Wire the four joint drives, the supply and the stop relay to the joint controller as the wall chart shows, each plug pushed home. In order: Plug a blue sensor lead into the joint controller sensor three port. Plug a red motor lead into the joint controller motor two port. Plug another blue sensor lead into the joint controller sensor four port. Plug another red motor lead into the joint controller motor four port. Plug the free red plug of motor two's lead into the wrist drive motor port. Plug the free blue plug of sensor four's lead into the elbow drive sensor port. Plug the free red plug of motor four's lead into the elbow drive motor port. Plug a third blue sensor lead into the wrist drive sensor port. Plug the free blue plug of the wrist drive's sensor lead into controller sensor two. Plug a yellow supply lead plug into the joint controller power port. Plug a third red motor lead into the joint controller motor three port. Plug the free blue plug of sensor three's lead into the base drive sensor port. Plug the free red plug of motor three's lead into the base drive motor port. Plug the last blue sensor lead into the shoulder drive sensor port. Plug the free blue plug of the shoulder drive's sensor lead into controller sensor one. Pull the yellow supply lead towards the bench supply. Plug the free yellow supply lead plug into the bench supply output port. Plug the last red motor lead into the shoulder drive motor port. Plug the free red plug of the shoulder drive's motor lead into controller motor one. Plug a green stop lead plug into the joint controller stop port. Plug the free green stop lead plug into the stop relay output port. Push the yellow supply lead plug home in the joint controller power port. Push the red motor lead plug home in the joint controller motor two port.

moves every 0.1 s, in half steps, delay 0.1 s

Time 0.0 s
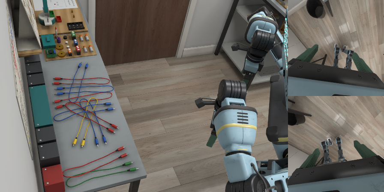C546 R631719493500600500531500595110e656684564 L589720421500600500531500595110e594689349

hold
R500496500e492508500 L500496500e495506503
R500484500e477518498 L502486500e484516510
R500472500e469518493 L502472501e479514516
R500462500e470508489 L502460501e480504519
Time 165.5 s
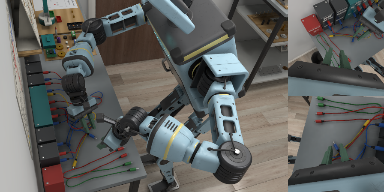C546 R476765447536587465429500429022e467711543 L490735413453586518537501593024e585686371

R510530497499498502500
R510540497
R504538499
R500532500
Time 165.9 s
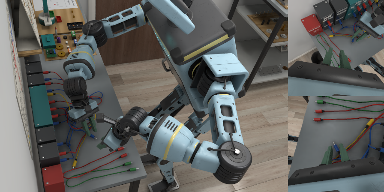C546 R478772446535587465430500429022e469715542 L490735413453586518537501593024e585686371

R500524500
R500512500
hold
hold
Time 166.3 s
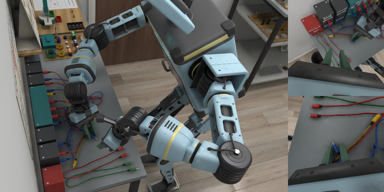C546 R478776446535587465430500429022e470717542 L490735413453586518537501593024e585686371

R500500500500500500477
hold
hold
hold
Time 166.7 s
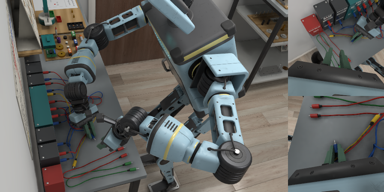C546 R478776446535587465430500429011e470717542 L490735413453586518537501593024e585686371

hold
hold
R500480500500502500500e492484504
R500458500500504500500e486474508
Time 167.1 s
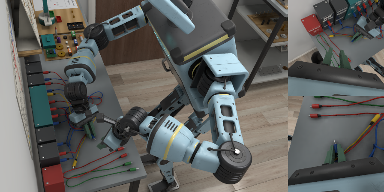C546 R478776446535587465430500429010e469716542 L490735413453586518537500593024e585686371

R500440500500508500500e483468511
R498430499501510498500e484464513
R494420500501518498500e483458517
R489422500500530500500e481456523
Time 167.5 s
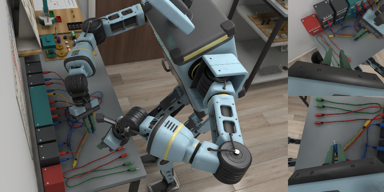C546 R478762446533587462425500434010e465707545 L490735413453586518537501593024e585686371

R477444500498552499500e482462532
R464470500499572497500
R460482500499580497500e491488524
R461492501500580500500e500522513
